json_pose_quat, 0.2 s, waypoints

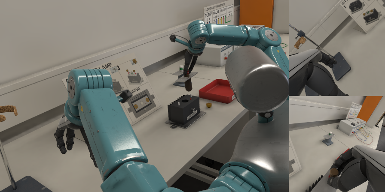R 567 -257 218, 33 11 -94, 28 -96 -2, 14, tips 15 32 124, 23 61 125, 6 61 125. L 429 398 232, 0 0 -100, -100 0 0, 96, tips 15 12 123, 21 -106 124, 4 -106 125. Base. Camera -86 704 603, 64 -67 -39, -75 -65 -10
{"right": {"position": [0.567, -0.257, 0.218], "rotation": [0.034, -0.975, -0.135, -0.176], "gripper": 0.014, "thumb": [0.015, 0.032, 0.124], "index": [0.023, 0.061, 0.125], "middle": [0.006, 0.061, 0.125]}, "left": {"position": [0.429, 0.398, 0.232], "rotation": [0.000, -0.707, 0.707, 0.000], "gripper": 0.096, "thumb": [0.015, 0.012, 0.123], "index": [0.021, -0.106, 0.124], "middle": [0.004, -0.106, 0.125]}, "base": [0.000, 0.000, 0.000]}

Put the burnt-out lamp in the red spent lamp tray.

{"right": {"position": [0.566, -0.289, 0.211], "rotation": [0.036, -0.978, -0.178, -0.106], "gripper": 0.000, "thumb": [0.017, 0.050, 0.118], "index": [0.022, 0.052, 0.122], "middle": [0.005, 0.053, 0.122]}}
